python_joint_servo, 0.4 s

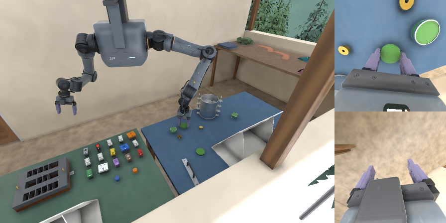R joints -33 15 13 139 51 -103 -51, 249 -427 150, 17 -18 -97, -1 -98 18, 94. L joints 52 74 -93 110 -54 -23 -79, 309 394 27, 1 0 -100, -31 -95 0, 53. Torso joints 508. Base. Camera 1213 240 835, -80 3 -60, 6 100 -3
right.servo_j([-0.571, 0.270, 0.221, 2.425, 0.894, -1.789, -0.884])
right.gripper.move(0.094)
left.servo_j([0.905, 1.286, -1.623, 1.921, -0.949, -0.395, -1.373])
left.gripper.move(0.053)
torso.move(0.508)
base.move(0.000, 0.000, 0.000)

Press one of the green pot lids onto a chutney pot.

right.servo_j([-0.570, 0.271, 0.222, 2.425, 0.894, -1.790, -0.884])
left.servo_j([0.971, 1.249, -1.565, 2.052, -1.131, -0.420, -1.177])
left.gripper.move(0.043)
